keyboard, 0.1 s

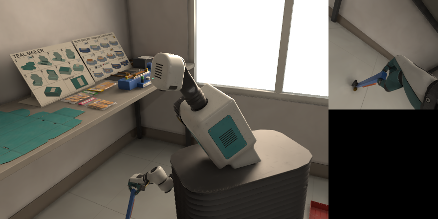R -214 984 1210, -26 95 16, -82 -31 49, 6, tips 16 32 124, 16 60 125, 7 45 63, -10 43 56, -22 42 51. Base. Camera 1277, -2 38 92, 100 5 0

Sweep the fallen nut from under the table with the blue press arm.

> d5 r1 s3 l1 x6
